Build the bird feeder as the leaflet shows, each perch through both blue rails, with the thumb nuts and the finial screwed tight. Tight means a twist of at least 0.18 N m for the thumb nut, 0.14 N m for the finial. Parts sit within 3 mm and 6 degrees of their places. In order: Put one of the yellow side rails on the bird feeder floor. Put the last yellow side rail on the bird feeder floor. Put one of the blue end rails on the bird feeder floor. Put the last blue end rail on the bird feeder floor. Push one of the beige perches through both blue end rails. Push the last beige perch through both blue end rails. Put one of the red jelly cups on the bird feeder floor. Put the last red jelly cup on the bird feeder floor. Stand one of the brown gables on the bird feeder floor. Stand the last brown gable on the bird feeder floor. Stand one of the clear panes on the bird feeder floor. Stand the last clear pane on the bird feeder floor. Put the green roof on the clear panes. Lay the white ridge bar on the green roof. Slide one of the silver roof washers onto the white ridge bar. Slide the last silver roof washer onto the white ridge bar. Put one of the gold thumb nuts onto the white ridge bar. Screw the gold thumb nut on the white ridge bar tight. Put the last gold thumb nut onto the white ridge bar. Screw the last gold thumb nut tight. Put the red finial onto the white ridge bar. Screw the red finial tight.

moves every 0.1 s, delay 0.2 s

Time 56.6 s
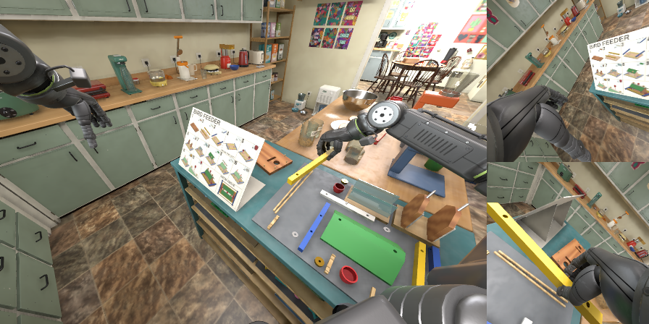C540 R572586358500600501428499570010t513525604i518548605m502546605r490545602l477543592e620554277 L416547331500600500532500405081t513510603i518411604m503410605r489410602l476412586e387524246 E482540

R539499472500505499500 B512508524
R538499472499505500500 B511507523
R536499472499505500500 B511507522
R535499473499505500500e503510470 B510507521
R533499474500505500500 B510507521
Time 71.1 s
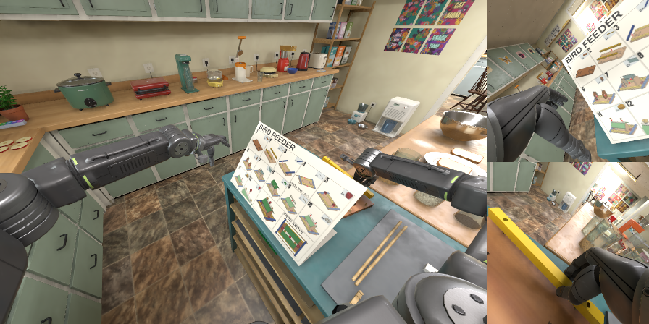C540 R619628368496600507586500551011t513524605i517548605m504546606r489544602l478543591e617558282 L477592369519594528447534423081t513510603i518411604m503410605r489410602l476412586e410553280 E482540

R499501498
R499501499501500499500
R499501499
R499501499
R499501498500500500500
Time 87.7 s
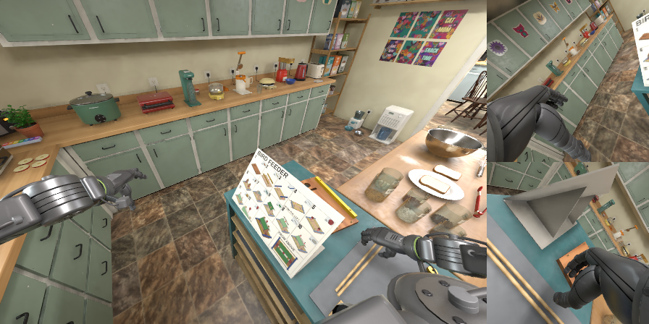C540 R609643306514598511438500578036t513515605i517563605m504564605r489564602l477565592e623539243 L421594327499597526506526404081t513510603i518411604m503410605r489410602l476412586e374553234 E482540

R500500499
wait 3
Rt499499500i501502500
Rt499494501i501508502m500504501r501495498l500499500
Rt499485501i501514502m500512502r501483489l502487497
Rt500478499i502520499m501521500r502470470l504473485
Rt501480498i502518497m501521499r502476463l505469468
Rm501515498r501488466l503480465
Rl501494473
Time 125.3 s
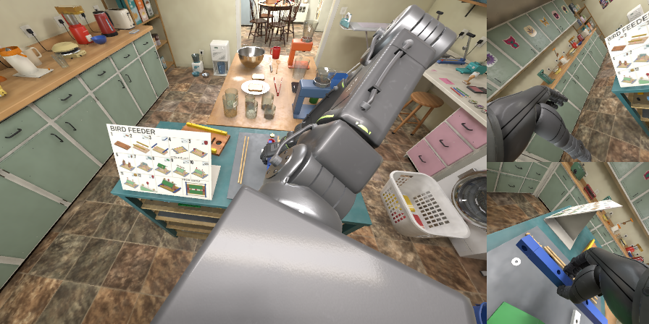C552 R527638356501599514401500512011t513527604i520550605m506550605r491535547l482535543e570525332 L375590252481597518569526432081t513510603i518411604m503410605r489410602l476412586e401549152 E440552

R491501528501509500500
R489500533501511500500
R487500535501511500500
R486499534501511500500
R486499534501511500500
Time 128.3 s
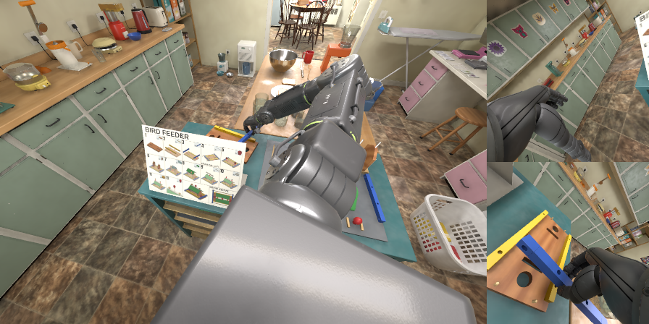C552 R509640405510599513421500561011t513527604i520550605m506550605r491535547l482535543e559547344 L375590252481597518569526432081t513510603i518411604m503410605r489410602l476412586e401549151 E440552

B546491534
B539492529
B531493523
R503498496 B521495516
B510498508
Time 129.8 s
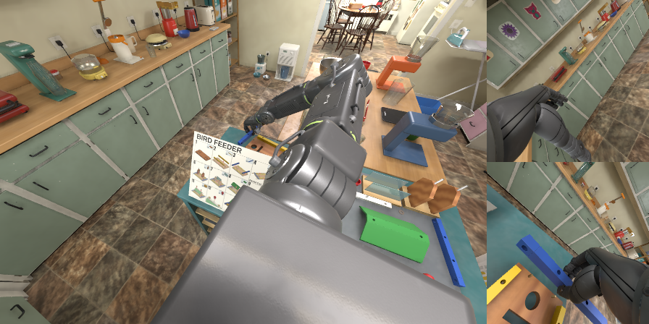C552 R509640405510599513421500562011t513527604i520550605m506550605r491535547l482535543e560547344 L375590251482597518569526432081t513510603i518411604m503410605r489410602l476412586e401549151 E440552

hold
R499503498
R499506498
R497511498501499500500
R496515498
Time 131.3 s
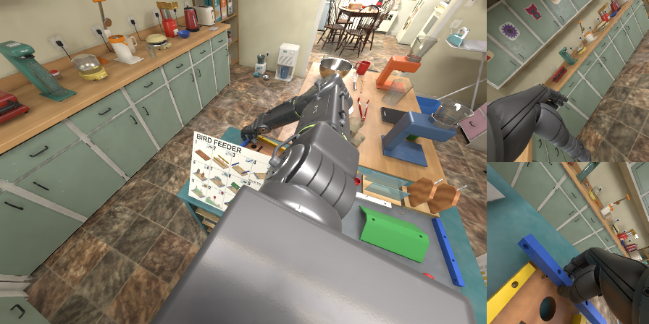C552 R505654405509599514420499559011t513527604i520551605m505551606r491536547l482535543e555558346 L375590251481597518569526432081t513510603i518411604m503410605r489410602l476412586e401549151 E440552

hold
R500500498502499501500
R500502496503498501500
R500502496503498501500
hold
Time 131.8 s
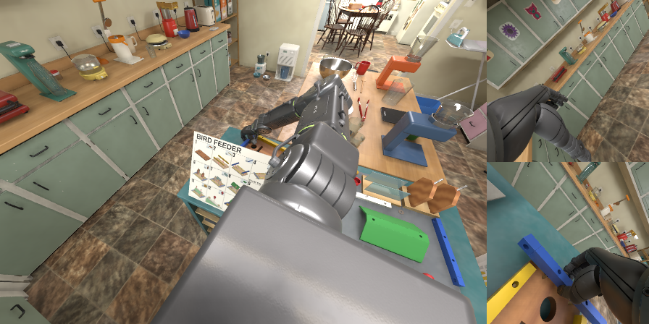C552 R505654405509598515419498559011t513527604i520551605m505551606r491536547l482535543e555558346 L375590251481597518569526432081t513510603i518411604m503410605r489410602l476412586e401549151 E440552

hold
hold
hold
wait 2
R501500498
hold
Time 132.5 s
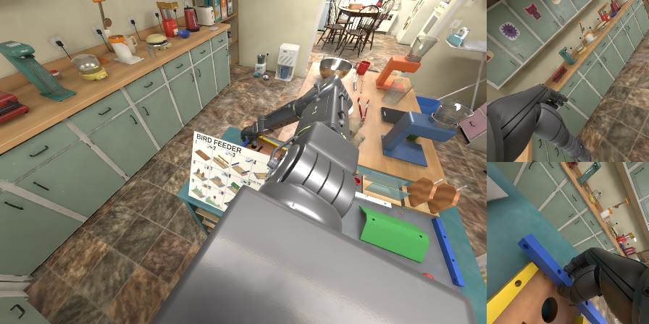C552 R505655404508598517418497557011t513527604i520551605m505551606r491536547l482535543e555559346 L375590251481597518569526432081t513510603i518411604m503410605r489410602l476412586e401549151 E440552

R500501497
R500502498
R500504497
R500504498
R500504498
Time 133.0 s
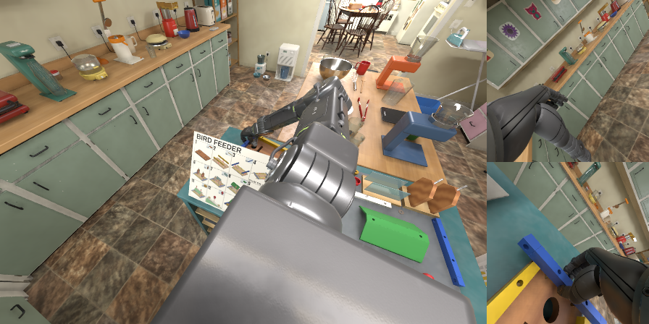C552 R505656404508598517418497558011t513527604i520551605m505551606r491536547l482535543e555559346 L375590251481597518569526432081t513510603i518411604m503410605r489410602l476412586e401549151 E440552

R501504498
R500504497
R500505497
R501507498
R501508499
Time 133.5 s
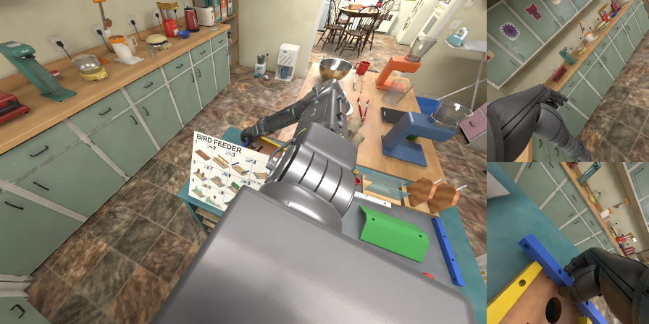C552 R505657405508598518418496558011t512527604i519550605m505550606r491536547l482535543e555561346 L375590252481597518569526432081t513510603i518411604m503410605r489410602l476412586e401549152 E440552

R501508499
R501507499
R502507498
hold
R502506499
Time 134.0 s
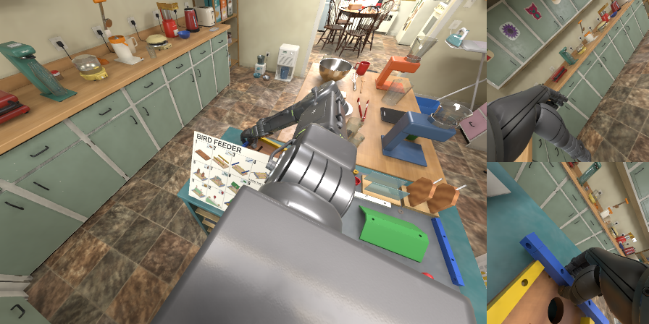C552 R505658405508598518418496558011t512527604i519550605m505550605r491536547l482535543e555562347 L375590252481597518569526432081t513510603i518411604m503410605r489410602l476412586e401549152 E440552

hold
hold
hold
R501501499
R502497499
R502496499
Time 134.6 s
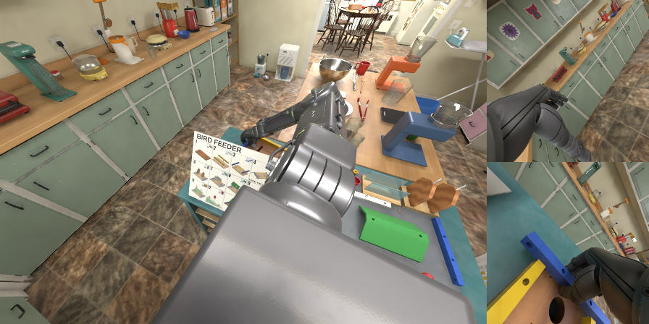C552 R505659405508598518418496558011t512527604i519551605m505551605r491536547l482535543e555563346 L375590252481597518569526432081t513510603i518411604m503410605r489410602l476412586e401549152 E440552

R502497500
hold
hold
hold
hold
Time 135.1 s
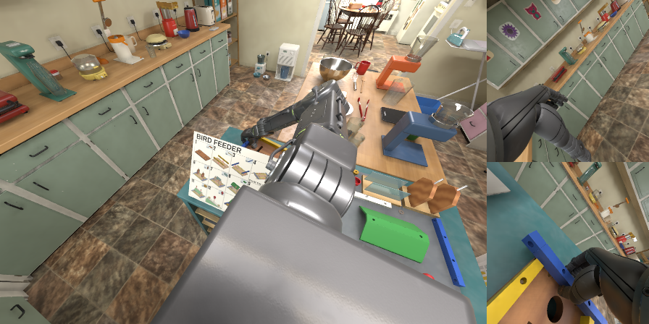C552 R505658404508598517418496558011t512527604i520551606m505551606r491536547l482535543e555561346 L375590251481597518569526432081t513510603i518411604m503410605r489410602l476412586e401549151 E440552

hold
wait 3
R501499497
hold
hold
hold
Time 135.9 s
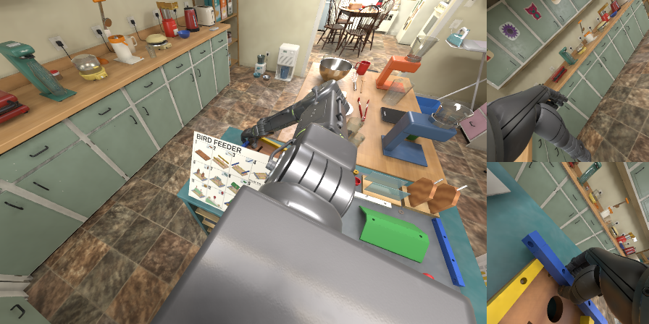C552 R505658404508598517418497558011t512527604i520551606m505551606r491536547l482535543e555561346 L375590251481597518569526432081t513510603i518411604m503410605r489410602l476412586e401549151 E440552

hold
R501499498
R501500498501500499500
R501501498
R500501498501500498500
R500502499501500498500
R500502499501500498500t503516495i499490496m499491496
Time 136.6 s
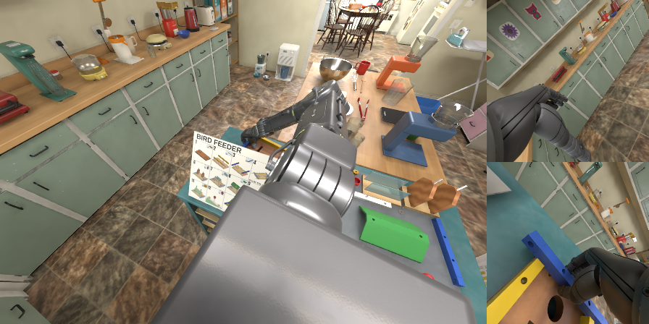C552 R506658404509598518418497558011t512527604i520551606m505551606r491536547l482535543e555562346 L375590251481597518569526432081t513510603i518411604m503410605r489410602l476412586e401549151 E440552

R500502498501500499500
R500501498501500499500
R500500498501500499500
hold
hold
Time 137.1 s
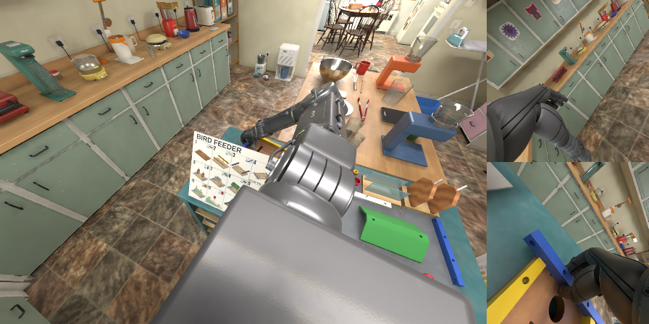C552 R505660404511598519418498557011t512527604i520550605m504550605r491536547l482535543e555563346 L375590251481597518569526432081t513510603i518411604m503410605r489410602l476412586e401549151 E440552

hold
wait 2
R501500498
R501501497
R501502498
R501502498
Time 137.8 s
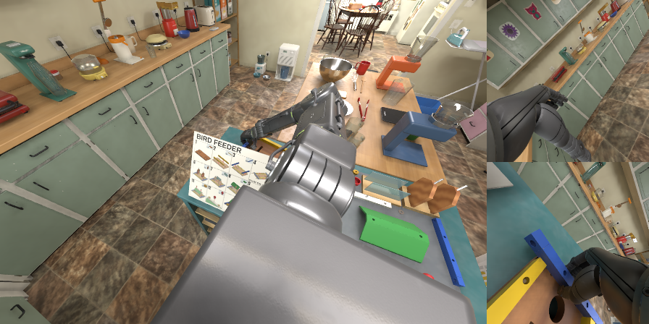C552 R505660404512597519418498557011t512527604i520550605m504550605r491536547l482535543e555563346 L375590251481597518569526432081t513510603i518411604m503410605r489410602l476412586e401549151 E440552

hold
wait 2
Rt501509497i499496498m500496498
Rt500499500i500499500m500499500
Ri500501500m500501500
Rt500498500i500501500m500501500
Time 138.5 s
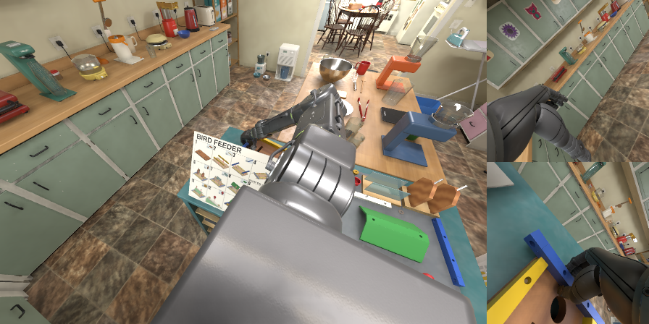C552 R505660404512597520418498557011t512527604i520550605m504551605r491536547l482535543e554564346 L375590251481597518569526432081t513510603i518411604m503410605r489410602l476412586e401549151 E440552

Rt500498500i500502500m500502500
Rt500497500i500502500m500503500
Rt501491500i500509500m500509500r500500501l500499503
Rt501490500r500498505
Rt501490500i499506500m501505500r500499504l500498505
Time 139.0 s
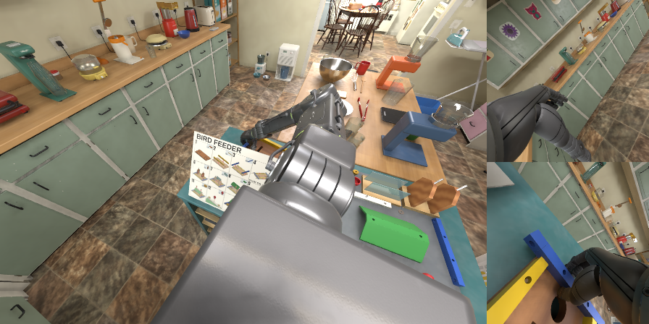C552 R505661404512597519418498558017t512524604i521553605m504554606r491536547l482535543e554564346 L375590251481597518569526432081t513510603i518411604m503410605r489410602l476412586e401549151 E440552

Rt501493500l500499502
Rr500498503l500500501
Rr500498503l501500501
Rt501499501r500499503
hold
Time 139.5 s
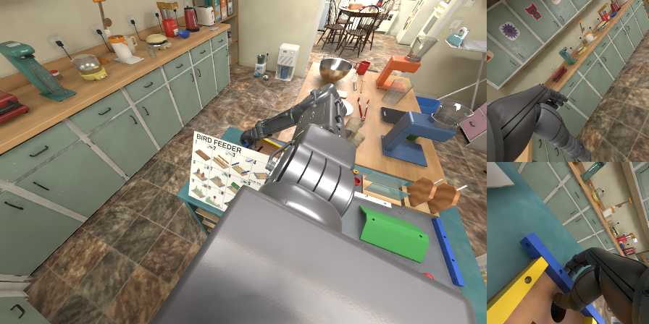C552 R505661404512597519418498558034t513514604i520561605m505561606r491534553l481533547e554564346 L375590251481597518569526432081t513510603i518411604m503410605r489410602l476412586e401549151 E440552

Rt501500501l500500501
Rt501501501r500501501l500500501
Rl500500501
R501500499t501502500l500500501
Rl500500501
hold
Rt501502500
Rt501503500
hold
Rt501503499
R500496499
R500488498t501503499
R500480498t500501500
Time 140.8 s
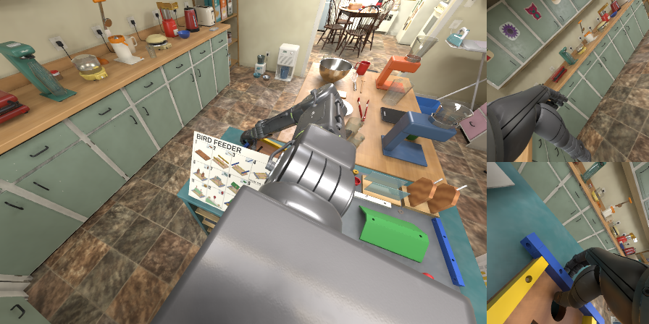C552 R505660404512597519418499558031t513517605i520561605m505560606r492534556l482533550e554564346 L375590252481597518569526432081t513510603i518411604m503410605r489410602l476412586e401549152 E440552

R500476497
R505476493500499500500t499499501
R512478485499497501500t499499500
R519481477498495501500
R524483473497494501500
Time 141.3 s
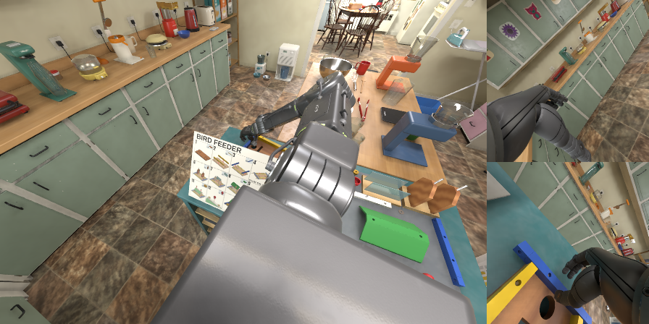C552 R506652403512597520418498557030t513518605i520561605m505560606r492534556l482533550e556557346 L375590251481597518569526432081t513510603i518411604m503410605r489410602l476412586e401549151 E440552

R526484471496494501500
R526485471496494501500
R525485472496495502500
R524485473496494502500
R523484472496494501500
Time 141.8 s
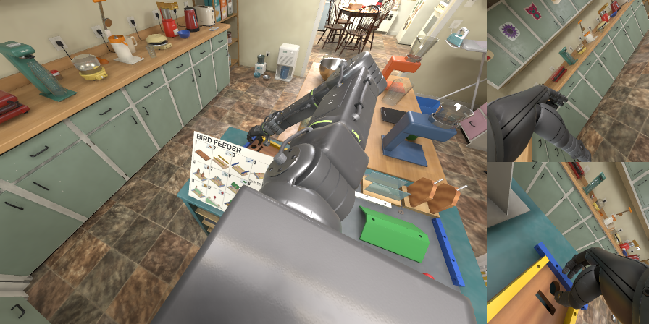C552 R515644392509598517413499550030t513518604i520561605m505560606r492534556l482533550e564545341 L375590251481597518569526432081t513510603i518411604m503410605r489410602l476412586e401549151 E440552

R523484472496494501500
R523483471497494501500
R525483471497494501500e523487474
R523485473497494501500
R519489478497496501500
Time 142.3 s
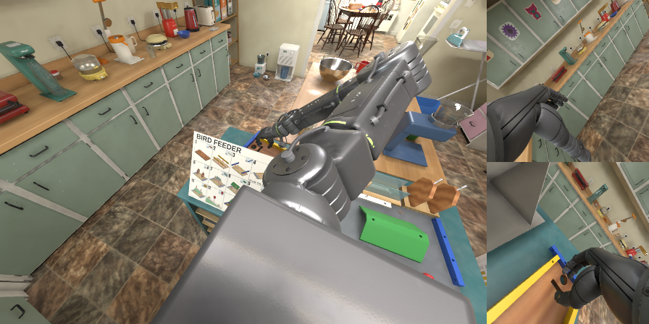C552 R526638380506599513409500542030t513518604i520561605m505560606r492534556l482533550e575538332 L375590252482597518569526432081t513510603i518411604m503410605r489410602l476412586e401549151 E440552

R513493485497497501500
hold
hold
hold
hold
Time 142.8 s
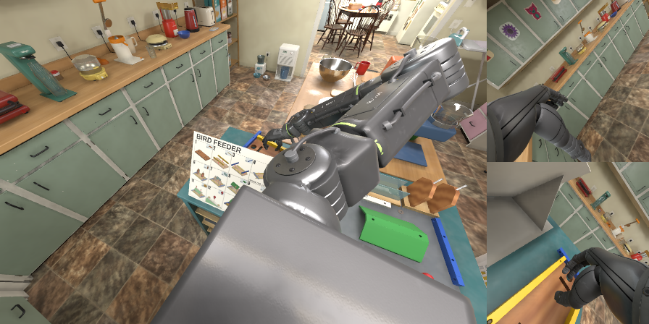C552 R532634373504599510407500537030t513518604i520561605m505560606r492534556l482533550e581534324 L375590252481597518569526432081t513510603i518411604m503410605r489410602l476412586e401549152 E440552

hold
hold
hold
R501499500
hold
hold
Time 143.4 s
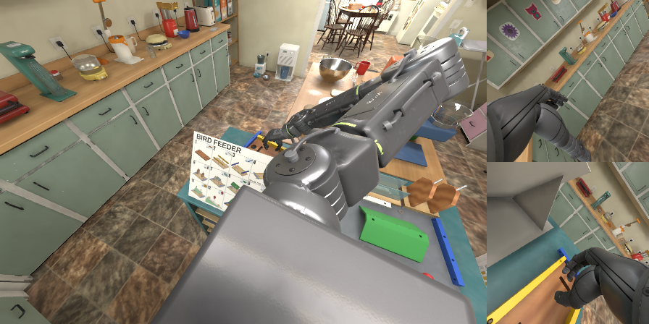C552 R532634373504599509407500537030t513518604i520561605m505560606r492534556l482533550e581534324 L375590252481597518569526432081t513510603i518411604m503410605r489410602l476412586e401549152 E440552

hold
hold
B496500499
B489500497
B481499494
B473499492
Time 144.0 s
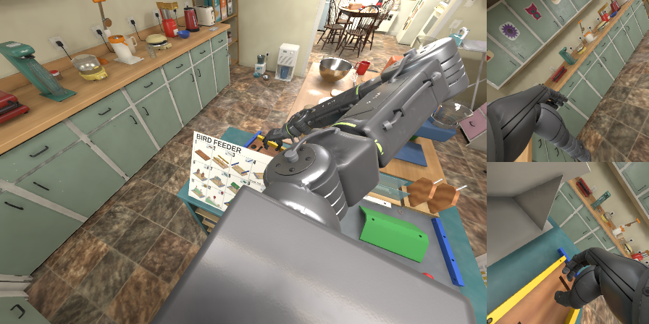C552 R532634374504599509407500537030t513518604i520561605m505560606r492534556l482533550e582534324 L375590252482597518569526432081t513510603i518411604m503410605r489410602l476412586e401549151 E440552

B466498490
B459498488
B453498487
B447499485
B442498483
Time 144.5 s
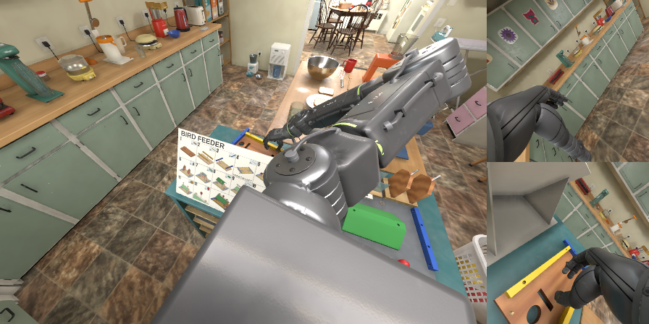C552 R532634373504599509407500537030t513518604i520561605m505560606r492534556l482533550e582534323 L375590251481597518568526432081t513510603i518411604m503410605r489410602l476412586e402549151 E440552

B437498482
B433498481
B431498480
B429498479
B428498479
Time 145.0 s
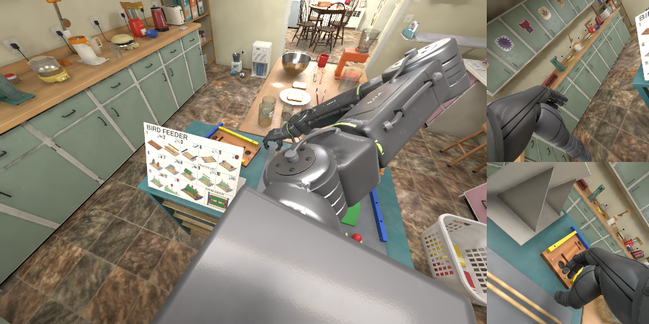C552 R532634373504599509407500537030t513518604i520561605m505560606r492534556l482533550e582534323 L375590251481597518569526432081t513510603i518411604m503410605r489410602l476412586e401549151 E440552

B428498479
B429498479
B430498480
B433498481
B436498482
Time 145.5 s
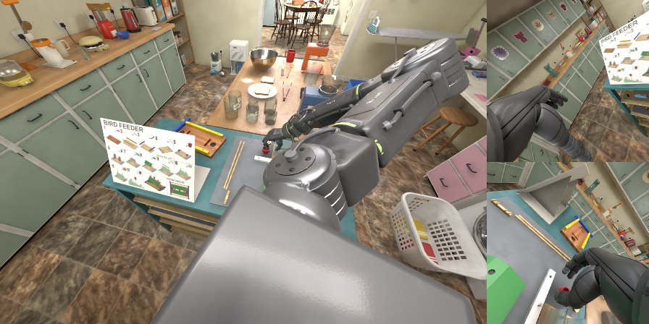C552 R532634374504599509407500537030t513518604i520561605m505560606r492534556l482533550e581534324 L375590252481597518569526432081t513510603i518411604m503410605r489410602l476412586e401549151 E440552

B441498483
B446498484
B451498486
B457499488
B464499489
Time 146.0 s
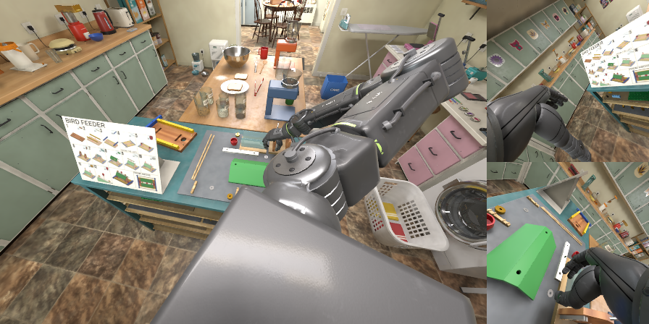C552 R531634374504599509407500537030t513518604i520561605m505560606r492534556l482533550e580534324 L374590252481597518568526432081t513510603i518411604m503410605r489410602l476412586e400549152 E440552

B472499491
B479499494
B487499497
hold
hold
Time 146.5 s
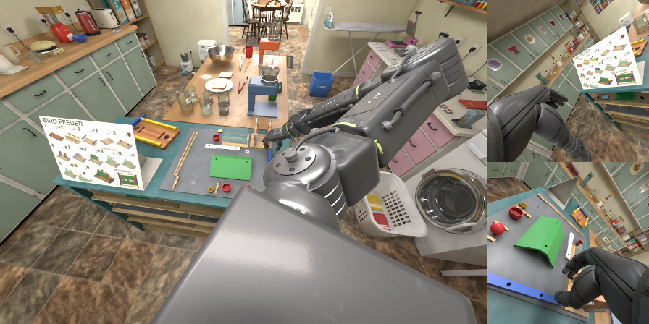C552 R531634374504599509407500537030t513518604i520561605m505560606r492534556l482533550e580534325 L374590252481597518568526432081t513510603i518411604m503410605r489410602l476412586e400549152 E440552

hold
hold
hold
hold
hold
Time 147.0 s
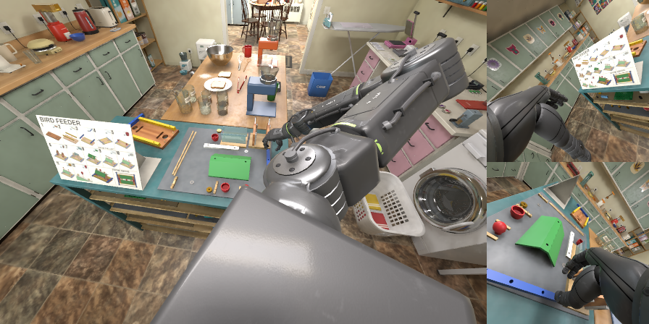C552 R532634374504599509407500537030t513518604i520561605m505560606r492534556l482533550e582534324 L375590252482597518569526432081t513510603i518411604m503410605r489410602l476412586e401549151 E440552

hold
hold
hold
hold
hold
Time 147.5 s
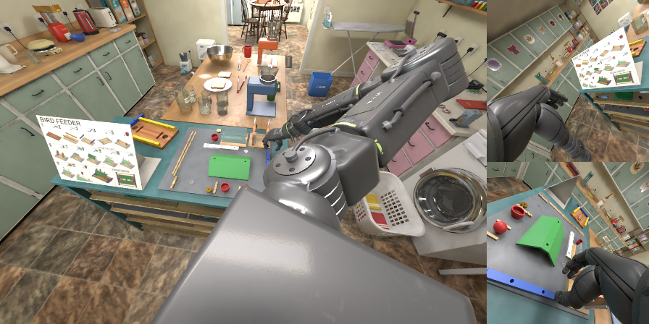C552 R532634374504599509407500537030t513518604i520561605m505560606r492534556l482533550e581534324 L375590252481597518569526432081t513510603i518411604m503410605r489410602l476412586e401549152 E440552

R501503498500498500500
R500508496500496500500
R499517494500492500500
R498523492500489500500
R498527490500488501500
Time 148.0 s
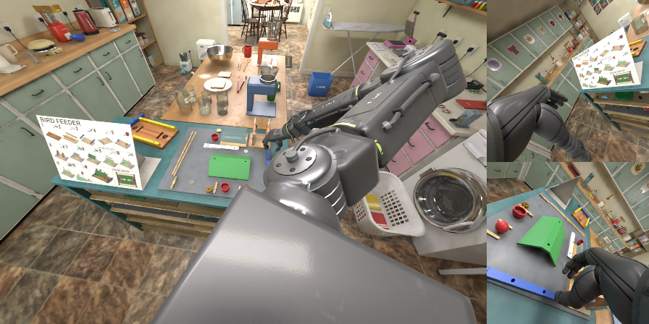C552 R532635373504600509406500535030t513518604i520561605m505560606r492534556l482533550e581535324 L375590252481597518569526432081t513510603i518411604m503410605r489410602l476412586e401549152 E440552

R499528490500488501500
R498529490500487500500
R497528490499487500500
R497523491500490500500
R498516494500493500500
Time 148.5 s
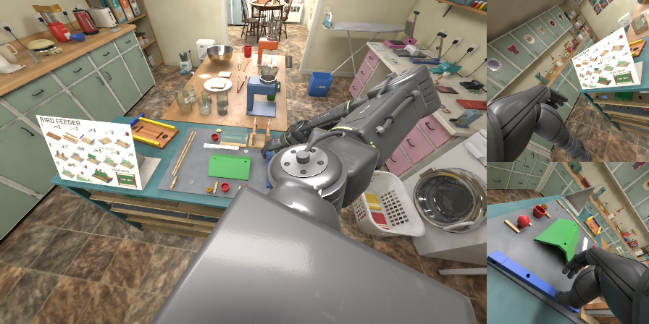C552 R531647370501600509402500518030t513518604i520561605m505560606r492534556l482533550e581546326 L375590252481597518569526432081t513510603i518411604m503410605r489410602l476412586e401549152 E440552

R499508496500496500500
hold
hold
hold
hold
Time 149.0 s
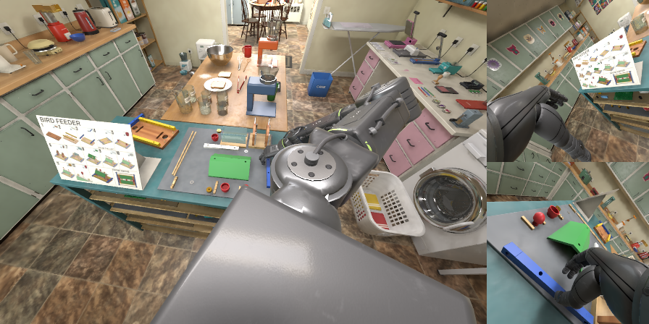C552 R530654368500600509400500507030t513518604i520561605m505560606r492534556l482533550e580552328 L375590252481597518569526432081t513510603i518411604m503410605r489410602l476412586e401549152 E440552

R501501499
R501503499
R501507499
R501509500
R501511500
R501511500500499500500
R501511499e494507506
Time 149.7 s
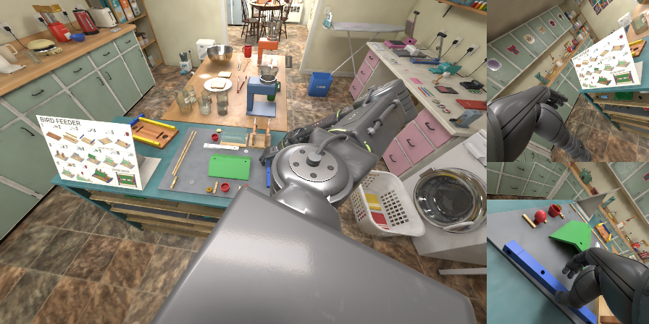C552 R530656368500600509400500508030t513518604i520561605m505560606r492534556l482533550e579553329 L375590252481597518569526432081t513510603i518411604m503410605r489410602l476412586e401549152 E440552

R501511500e489502511
R501510500e486498514
R501507500e485496514
R501504500
hold
